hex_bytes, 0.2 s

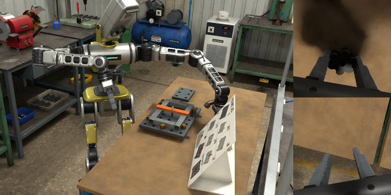R -120 680 1281, 31 88 -36, 11 -41 -90, 42. L 433 898 1523, 0 100 0, -12 0 99, 44. Base. Camera 915, 2 44 90, 100 -4 0

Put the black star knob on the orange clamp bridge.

8008008008008008009EA7FE80C742800800800BFF800800800
